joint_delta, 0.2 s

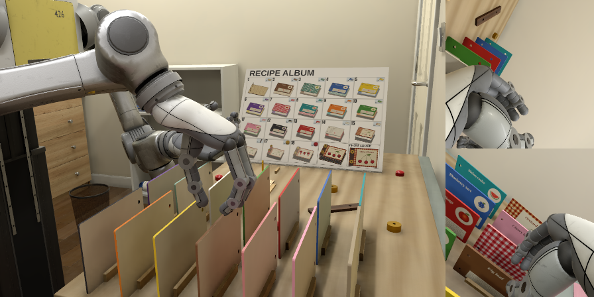R joints 41 58 -38 104 47 -70 42, 706 -340 992, 0 0 -100, 100 9 0, 24, tips 15 31 134, 25 71 135, 6 71 135, -11 71 131. L joints 18 3 -44 86 -95 -34 -97, 618 -87 1064, 53 -38 75, -83 -5 56, 26, tips 15 -30 134, 25 -72 135, 6 -72 135, -11 -73 131. Torso joints 773. Base. Camera 912 -821 1198, -36 90 -25, 93 36 -4

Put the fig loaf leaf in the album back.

R503497498495501499498501t500500500i500500500m500500500 L468493502511507482495499t500500500i500499500 T499 B500500500
